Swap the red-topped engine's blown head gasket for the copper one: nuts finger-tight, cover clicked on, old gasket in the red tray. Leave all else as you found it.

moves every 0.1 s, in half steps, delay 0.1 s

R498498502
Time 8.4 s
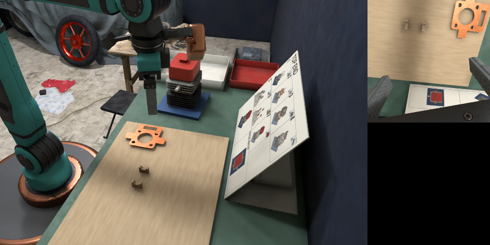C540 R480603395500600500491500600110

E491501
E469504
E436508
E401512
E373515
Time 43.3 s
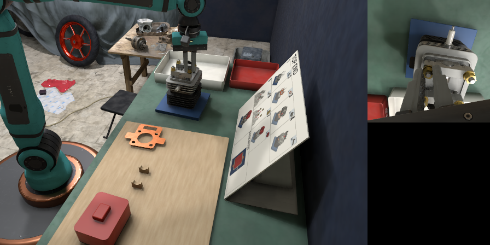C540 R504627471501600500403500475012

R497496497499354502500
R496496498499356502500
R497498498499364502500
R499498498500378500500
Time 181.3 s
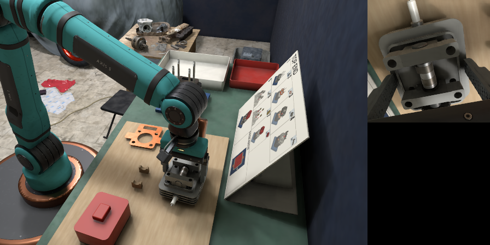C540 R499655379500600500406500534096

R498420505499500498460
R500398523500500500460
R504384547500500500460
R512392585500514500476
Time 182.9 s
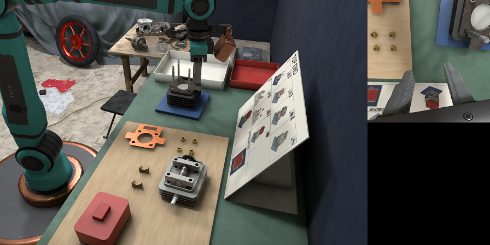C540 R511620456500600499512501599043

R517498623502548500500
R512506592502528500500
R508516564
R506518536
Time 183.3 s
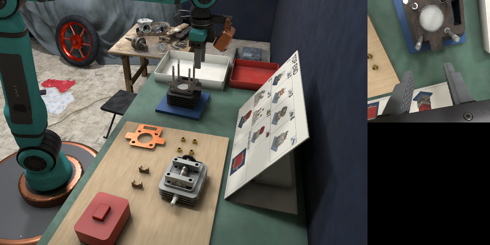C540 R513621472500600500533500595043

hold
hold
hold
R498516501
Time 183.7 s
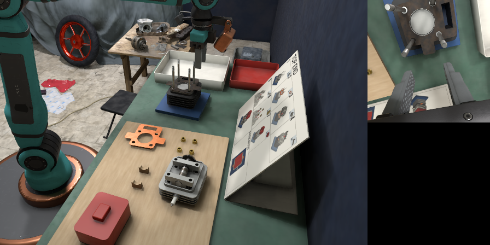C540 R514623475500600500534500594043

R498536501
R498560501
R498576501
R497586499
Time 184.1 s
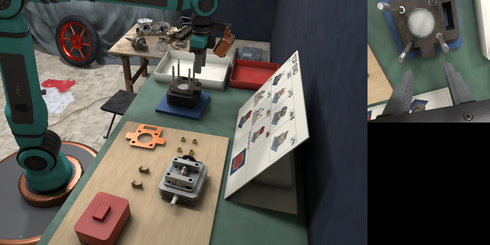C540 R514629475500600500534500594043

R497586499
R497578499
R498564501
R498546501
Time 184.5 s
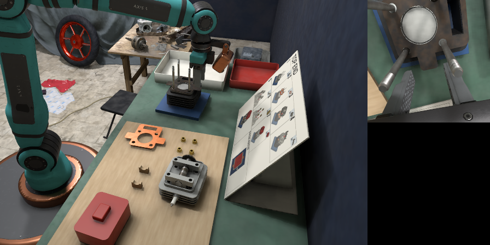C540 R514643475500600500533500594043

R498530501
R497516499
R497508499499500498460
R499500498499500498460
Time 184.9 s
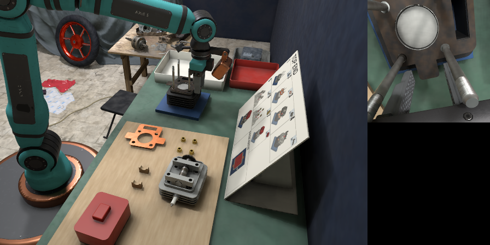C540 R514648475500600500534500594035

R500498500500500500466
hold
R498496501
R497484499
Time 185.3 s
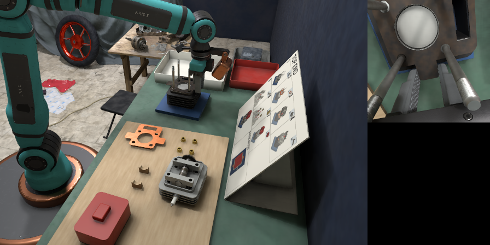C540 R514648475500600500533500594027

R497468499
R497444499
R498420501
R498390501
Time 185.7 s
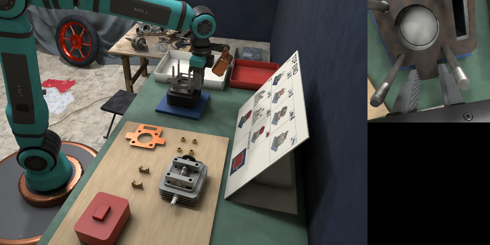C540 R514643475500600500534500594027

R501364502
R506360504
R517372513500502500500
R546408533500506500500
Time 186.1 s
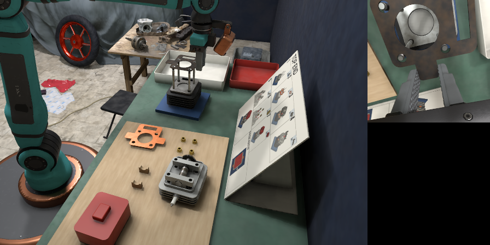C540 R514623476500600500534500594027

R576446553500514500500
R605490570500536500500
R622524582500562500500
R626546587500588500500
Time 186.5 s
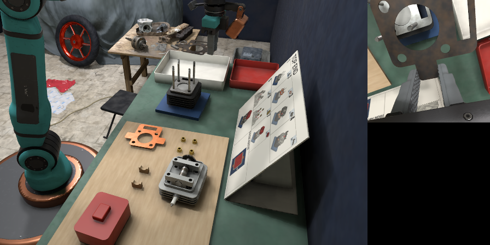C540 R527615484500600500544500590027

R626556588502604499500
R626562586502612499500
R626566586501616499500
R624572585500616500500
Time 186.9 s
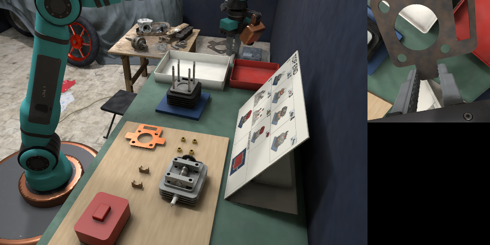C540 R547624498500600500585500552027

R620576583500612500500
R605580573503598499500
R587580557502582498500
R558574538502558498500
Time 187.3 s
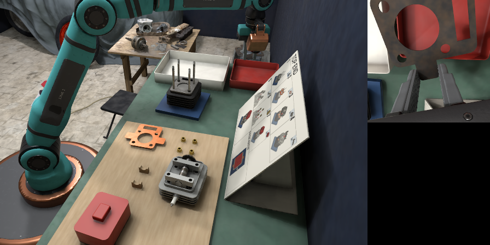C540 R566637511500600499600500495027

R535562522502538500500
R514542509502520500500
R505520503
hold
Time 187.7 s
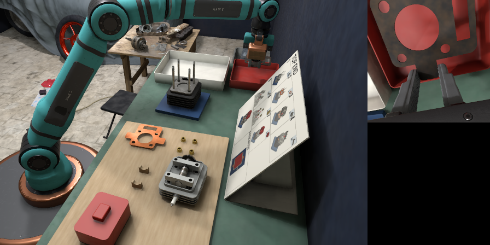C540 R573647515500600500596500473027

hold
hold
R498518499
R498540499
R499570498
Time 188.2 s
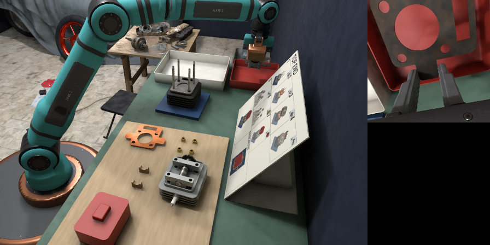C540 R573650515500600500596500472027

R499584498
R499580498
R498566499
R498546499
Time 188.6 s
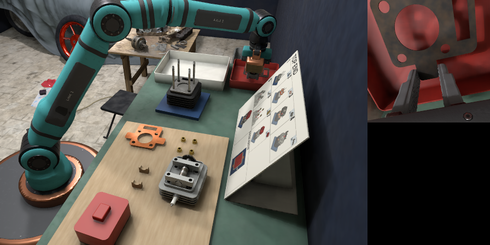C540 R573662515500600500596500472027

R498530499
R498516499
hold
hold
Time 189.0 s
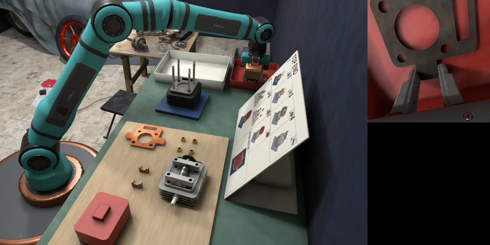C540 R573667515500600500596500472027

hold
R499498498500500500515
hold
hold
hold
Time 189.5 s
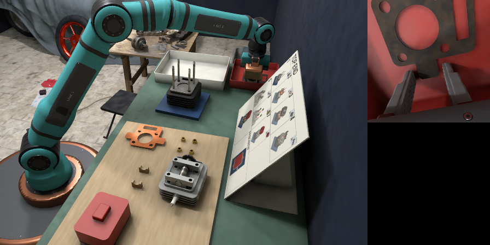C540 R573667515500600500596500472042

R498494499
R498478499
R498458499
R499430498
